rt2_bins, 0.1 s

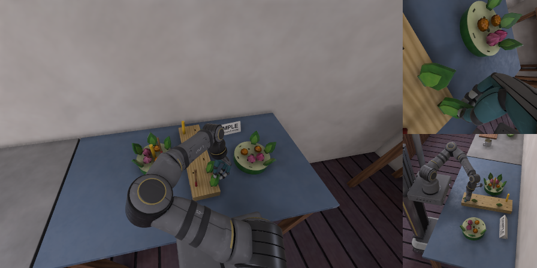R 351 -9 99, -36 40 -84, 0 -90 -43, 7, tips 12 26 105, 18 45 106, 4 46 105. Base. Camera 17 141 746, 66 -15 -73, -23 -97 0

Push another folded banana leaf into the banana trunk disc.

0 128 126 136 128 128 123 255 128 131 127 128 127 128 128 127 128 128 128 128
